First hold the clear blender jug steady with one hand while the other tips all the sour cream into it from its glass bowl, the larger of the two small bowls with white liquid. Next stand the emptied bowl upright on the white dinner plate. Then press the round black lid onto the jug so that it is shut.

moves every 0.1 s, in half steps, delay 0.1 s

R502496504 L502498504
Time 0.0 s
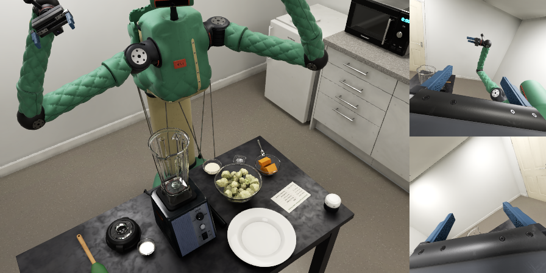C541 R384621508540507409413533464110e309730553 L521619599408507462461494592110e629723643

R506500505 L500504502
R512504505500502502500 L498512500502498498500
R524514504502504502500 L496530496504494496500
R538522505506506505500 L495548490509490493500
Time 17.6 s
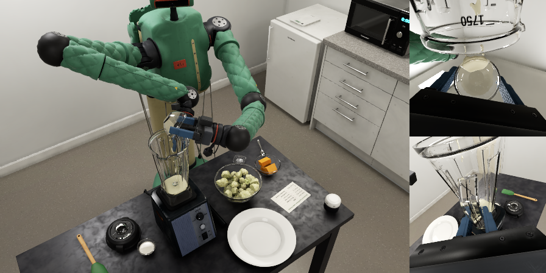C541 R471731490484550415402500518023e368643536 L470681470404472506502473404090e549745582

hold
hold
hold
hold
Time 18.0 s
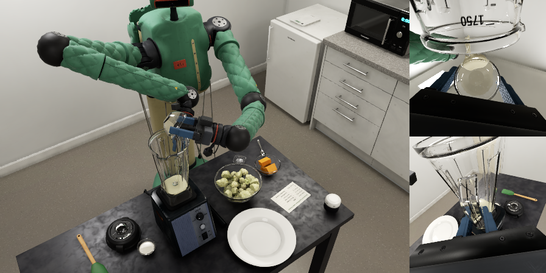C541 R471731490484550415402500518023e368643536 L470681470404472506502473404090e549744582

hold
hold
hold
hold
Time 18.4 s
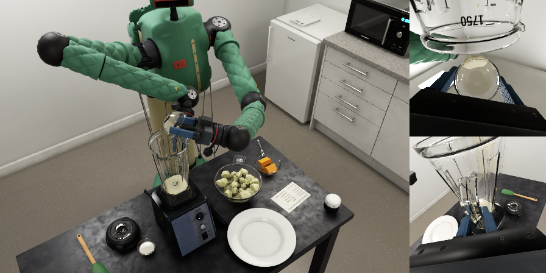C541 R471731490484550415402500518023e368643536 L470681470404472506502473404090e549744582

hold
hold
hold
hold
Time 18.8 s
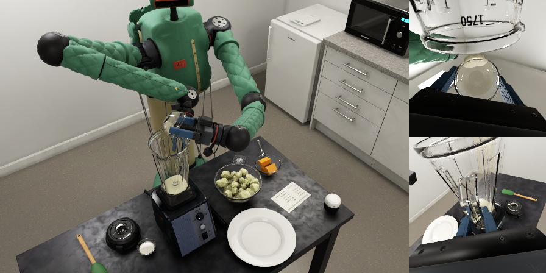C541 R471731490484550415402500518023e368643536 L470681470404472506502473404090e549744582

hold
hold
hold
hold
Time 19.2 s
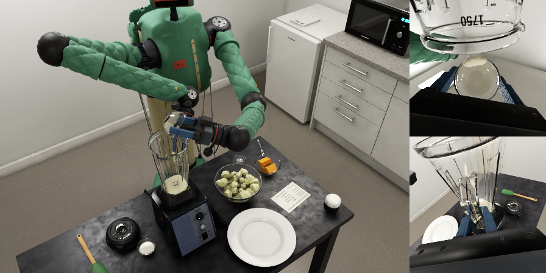C541 R471731490484550415402500519023e368643536 L470681470404472506502473404090e549744582

hold
hold
hold
hold
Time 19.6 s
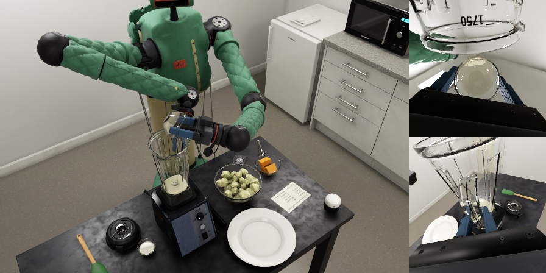C541 R471731490484550415402500519023e368643536 L470681470404472506502473404090e549744582

hold
hold
hold
hold
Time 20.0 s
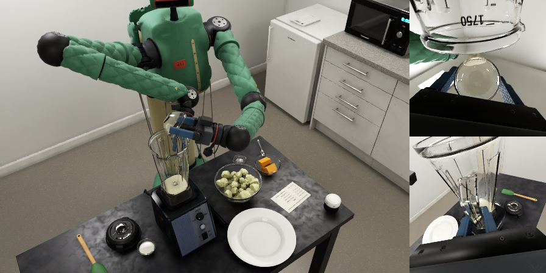C541 R471731490484550415402500519023e368643536 L470681470404472506502473404090e549744582

hold
hold
hold
hold
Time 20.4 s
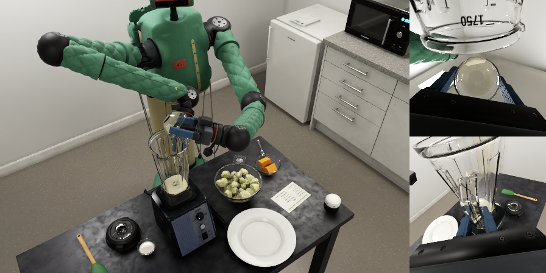C541 R471731490484550415402500519023e368643536 L470681470404472506502473404090e549744582

hold
hold
hold
hold
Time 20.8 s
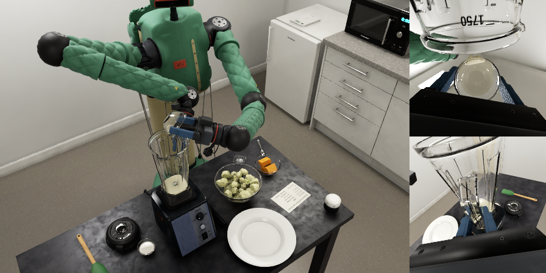C541 R471731490484550415402500519023e368643536 L470681470404472506502473404090e549744582

hold
hold
hold
hold
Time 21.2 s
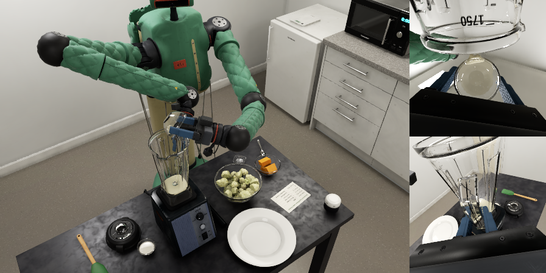C541 R471731490484550415402500519023e368643536 L470681470404472506502473404090e549744582

hold
hold
hold
hold
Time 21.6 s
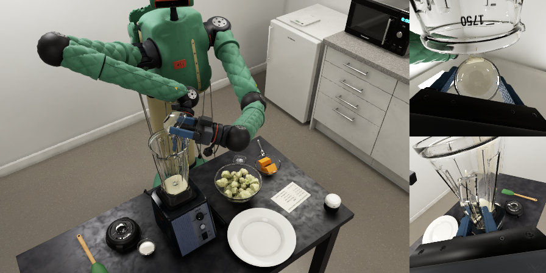C541 R471731490484550415402500519023e368643536 L470681470404472506502473404090e549744582

hold
hold
hold
hold
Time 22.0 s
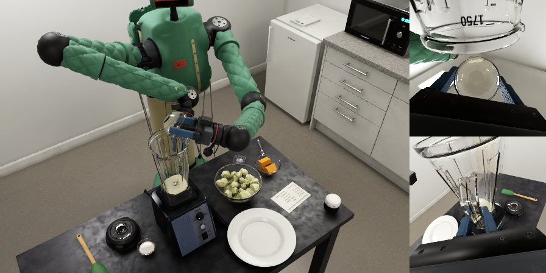C541 R471731490484550415402500519023e368643536 L470681470404472506502473404090e549744582

hold
hold
hold
hold
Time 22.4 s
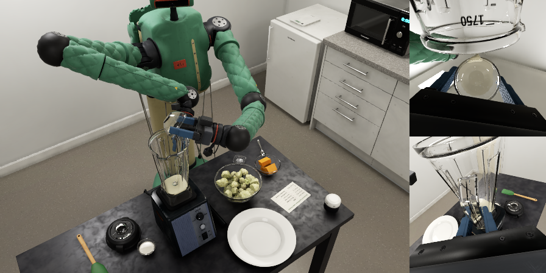C541 R471731490484550415402500519023e368643536 L470681470404472506502473404090e549744582

hold
hold
hold
hold
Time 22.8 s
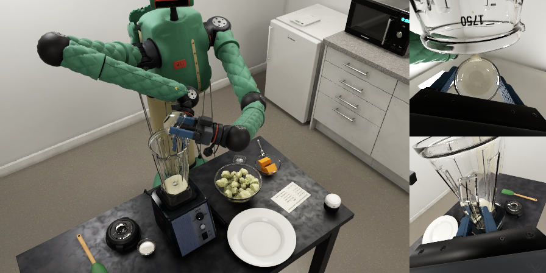C541 R471731490484550415402500519023e368643536 L470681470404472506502473404090e549744582

hold
hold
hold
hold
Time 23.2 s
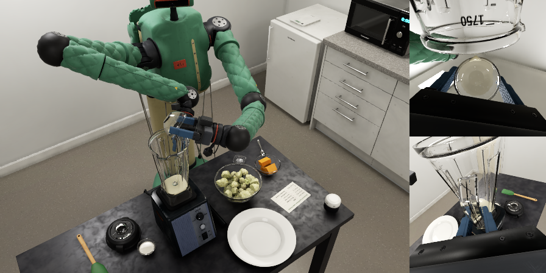C541 R471731490484550415402500519023e368643536 L470681470404472506502473404090e549744582

hold
hold
hold
hold
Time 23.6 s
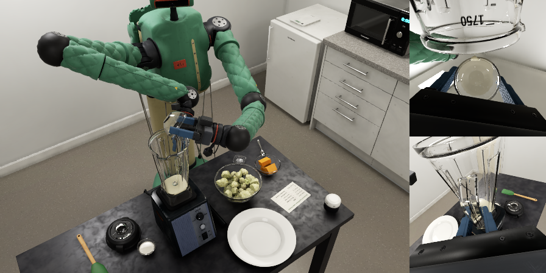C541 R471731490484550415402500519023e368643536 L470681470404472506502473404090e549745582

hold
hold
hold
hold
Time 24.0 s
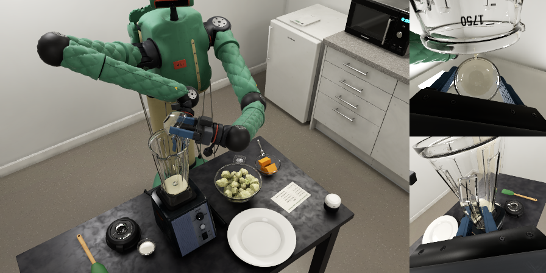C541 R471731490484550415402500519023e368643536 L470681470404472506502473404090e549744582

hold
hold
hold
hold
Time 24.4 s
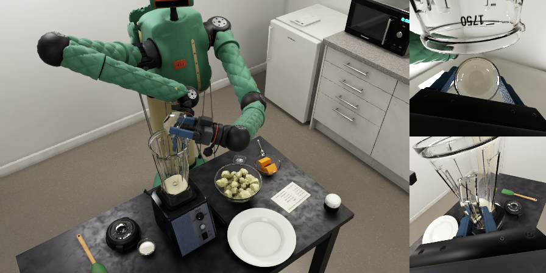C541 R471731490484550415402500519023e368643536 L470681470404472506502473404090e549745582

hold
hold
hold
hold
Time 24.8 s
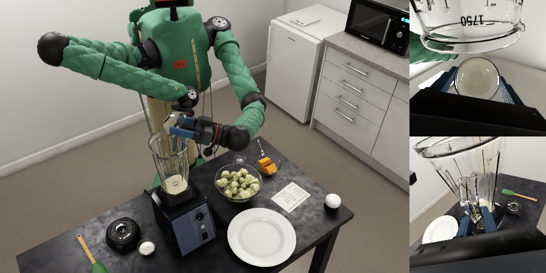C541 R471731490484550415402500519023e368643536 L470681470404472506502473404090e549744582

hold
hold
hold
hold
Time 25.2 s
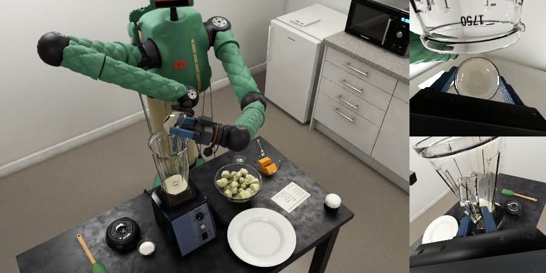C541 R471731490484550415402500519023e368643536 L470681470404472506502473404090e549745582

L499496506498500496500
L497496508497502492500
L493496507495502486500
L489496507494502481500
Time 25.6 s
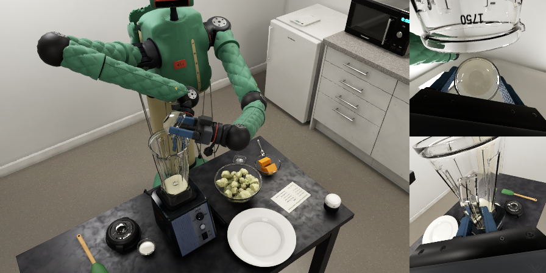C541 R471731490484550415402500519023e368643536 L470681471404474507501472404090e549743582

L485496509492504473500
L483500511493504467500
L483498511491504463500
R502496504500498500504 L483500511489504463500
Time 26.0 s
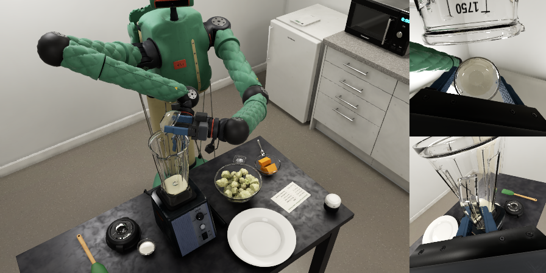C541 R471731490484550415402500519023e368642536 L466682471401496510492468406090e551729580

L483502511487506463500
R502496504500498500510 L483502511489506463500
R502496504500498500509 L483502511489506461500
R501496506500500500517 L483502513487504463500
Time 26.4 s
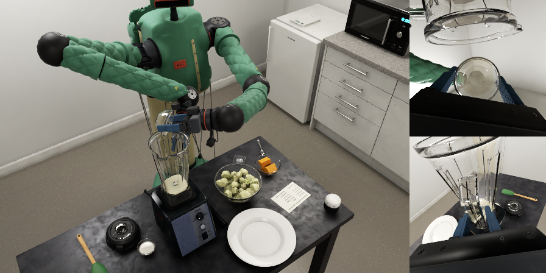C541 R471730490484550415402500518033e368643536 L463683472403520513480464409090e550717579

R501492512 L485502513487504463500
R504486522500500500527 L487502511487504463500
R505478535 L493500509487506465500
R506474543500500500505 L501496508485508465500
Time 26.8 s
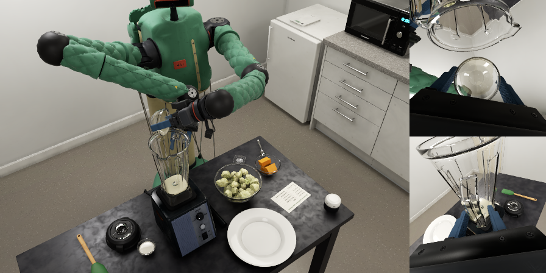C541 R471729493484550415402500518059e369641537 L459684474414549514466464413090e546700579

R498470546504498498500 L524490504483508466500
R486470547508498499500e467506511 L544484500483508468500
R463480533512498499500e439524511 L567482494482510472500
R446492515516496499500 L583486489480512474500
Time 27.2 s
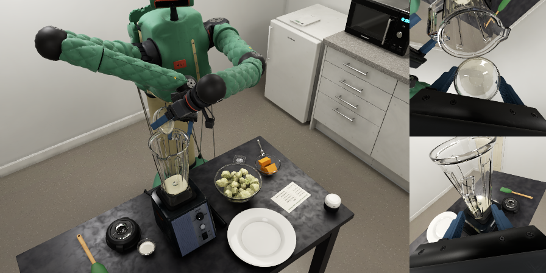C541 R469724501486554417401500517060e361640541 L465683473429569512452464420090e543688580

R424506493520496498500 L600498485478514476500
R412520478522496498503e374588519 L606514483480514476500
R408530472524494498500e370606523 L606530483480514476500
R408536472524494498505e379616526 L600544483480514476500
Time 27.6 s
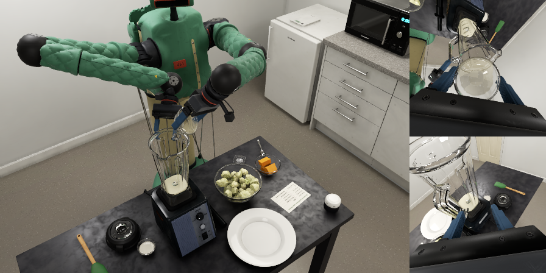C541 R452727499489566426401499513061e334656546 L486684469444582507438463431090e546682583

R410542474524494498500 L596558482480514476500
R412548476522496498503 L588570484480514476500
R414556474522496498500 L576582484480514476500
R420562471524494498504 L567590486478514478500
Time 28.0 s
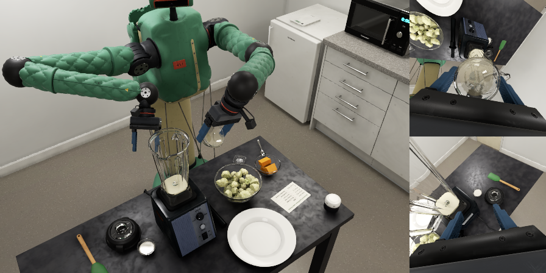C541 R433737492493578438400499509068e312684554 L505698464459591499425466444090e556686585

R429564460524494498500 L558594485478514478500
R438568450524496498500 L554598485480514476500
R445572445524496498500 L550598484480514476500
R453570442522496498503e498524498 L552600484480514476500
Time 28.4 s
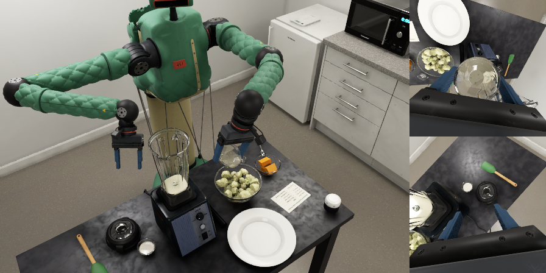C541 R420750484497587451400499505072e305703558 L516716460472596490415471455090e564692587

R461572442518496500500e509492489 L551598486478514478500
R468570447514496499500e518464481 L551594486478514478500
R478562456510496499500e524450478 L551594486480514478500e510556497
R483550468506498499500e528448474 L551594486480514476500
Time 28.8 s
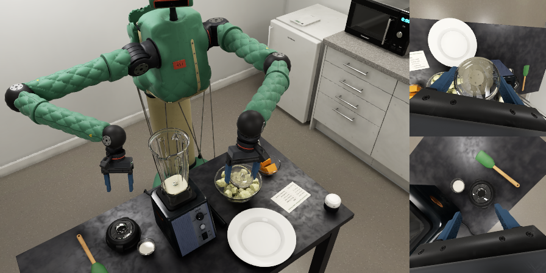C541 R411768470500594465400500501075e305706557 L528740456489597476406482470090e575703590

R488536479504500500500e524460476 L551598486480514476500
R493518489e522466480 L551590486482512478500
R498510500 L547594488483510483500
R498500502 L545600490485510487500
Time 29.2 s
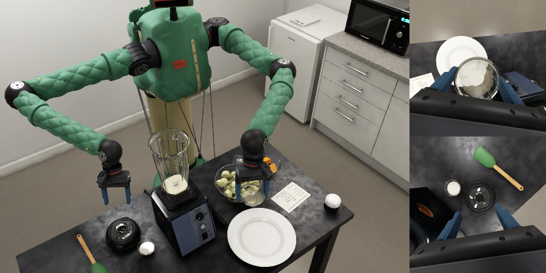C541 R410775465500595468400500500075e306703556 L537758452500594465402493480090e580710593

L539594491489506491500
L533594495495504494500
L524582496496502496500
L516566497
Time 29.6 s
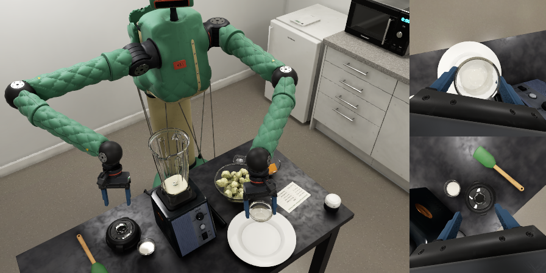C541 R410776465500595468400500500075e307703555 L546780450506591458401499485090e583721594

L510542501
L504526504
R499494506 L502508504
hold
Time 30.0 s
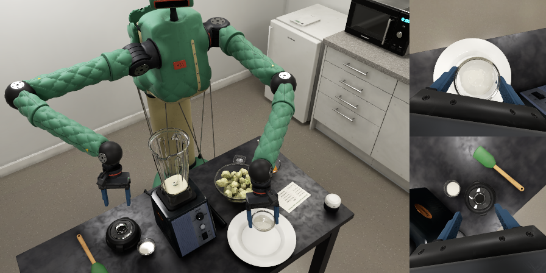C541 R409776465500595468400500501075e307703556 L548792449506590458401500486090e582727594

hold
hold
hold
hold
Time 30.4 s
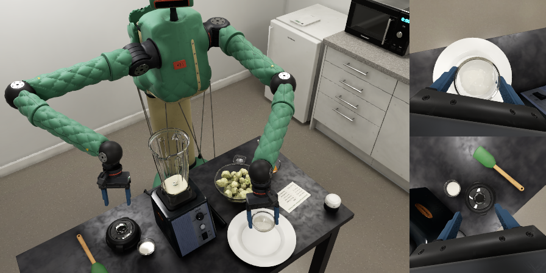C541 R410775465500595468400500501075e307703555 L548792449506590458401500486090e582727594

hold
R497494506
hold
hold
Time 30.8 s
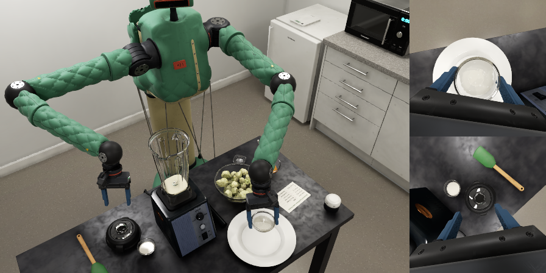C541 R409775465500595468400500501075e306703556 L548792449506590458401500486090e582727594

R498496504
hold
hold
hold
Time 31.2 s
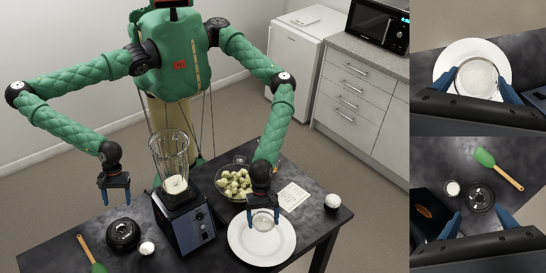C541 R409775465500595468400500501075e306703556 L548792449506590458401500486090e582727594

hold
hold
hold
hold
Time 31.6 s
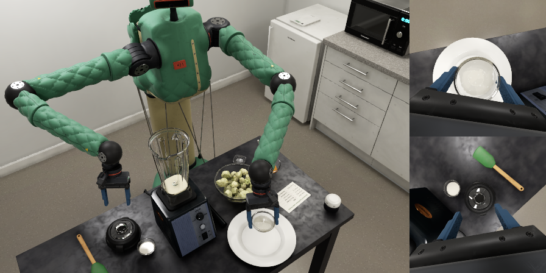C541 R409775465500595468400500501075e306703556 L548792449506590458401500486090e582727594

hold
hold
hold
R498504504 L500502504
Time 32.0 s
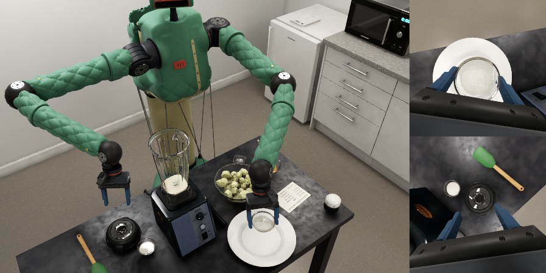C541 R409775465500595468400500501075e306703556 L548792449506590458401500486090e582727594

R498512500 L500512504
R496528496 L500528504
R497540494 L502540504
R497554490 L501552506
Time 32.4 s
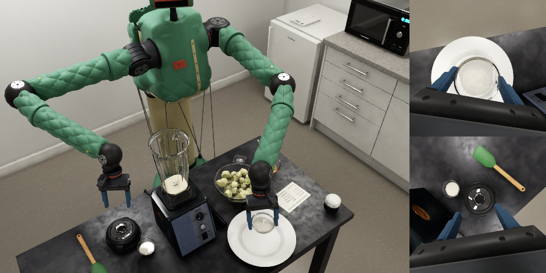C541 R409779464500595468400500501075e307702555 L548795449506590458401500486090e582729594

R497560486498500500497 L501552506500500500500
R497562486 L499548506
R497558488 L499538506
R497546488 L502524504
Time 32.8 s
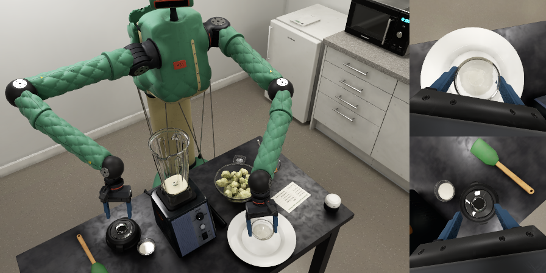C541 R409794460500595467400500501072e314696549 L548808449506591458401500486090e580736594

R499536490e541478463 L502514504
R499526494e537486467 L500506504
R498518496 L500502504500500500520
R498510498
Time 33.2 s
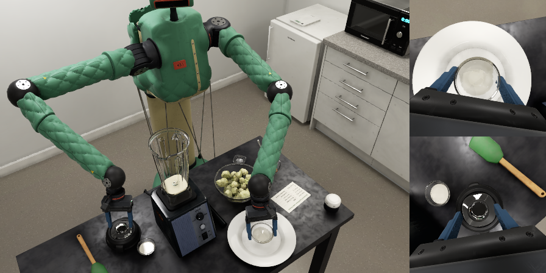C541 R408802457500594467400500501072e317695546 L548812449506591458401500486090e579738594

R500504502
R500500504
R500496504
hold
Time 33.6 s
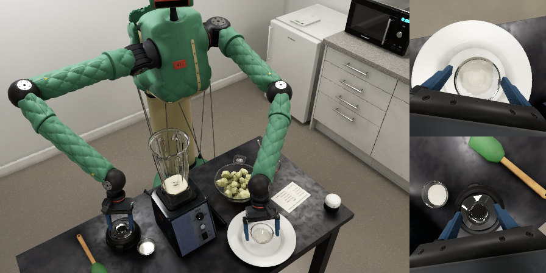C541 R408804457500594467400500501072e318694545 L549812449506591458401500486110e579738594

R500494504500500500460
R500496504500500500460
R498496504500500500460
R498494504500500500466
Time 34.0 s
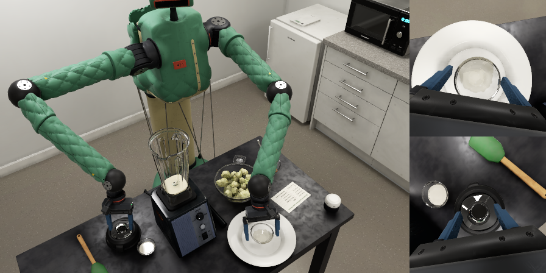C541 R409804457500594467400500501064e318694545 L548812449506591458401500486110e579738594

hold
hold
hold
R500494504
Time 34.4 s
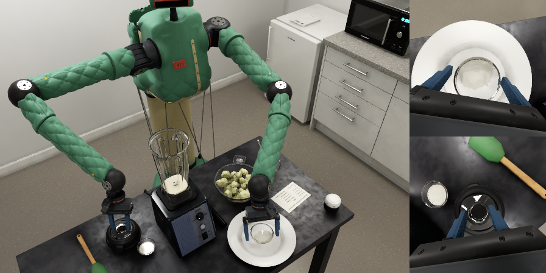C541 R408804457500595467400500501049e318694545 L548812449506591458401500486110e579738594

hold
hold
hold
hold
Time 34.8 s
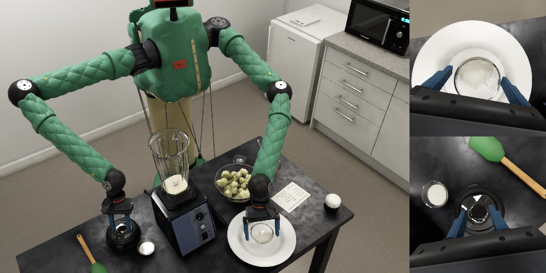C541 R408804457500594467400500501049e318694545 L549812449506591458401500486110e579738594

hold
hold
R500488504 L499492506
R500482504 L499484506
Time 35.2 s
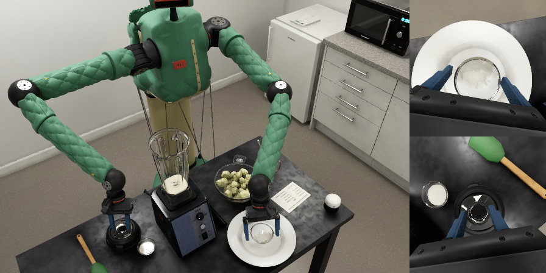C541 R408804457500595467400500501049e318694545 L548812449506591458401500486110e579737594

R500470504 L501472506
R498456504500498500500 L499460506
R498434504 L501444510
R498418504500496500500 L501430514
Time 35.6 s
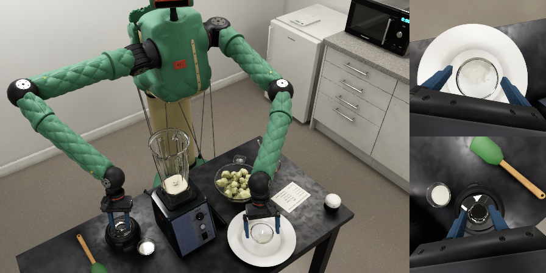C541 R409799457500595467400500500049e316694547 L549807450506591458401500486110e581735594

R496404502500494500500e493492509 L504418518
R494396501500494502500e491498509 L508416527
R494388499500494502500e493494507 L513414539
R496386500500494500500e500480504 L516418552
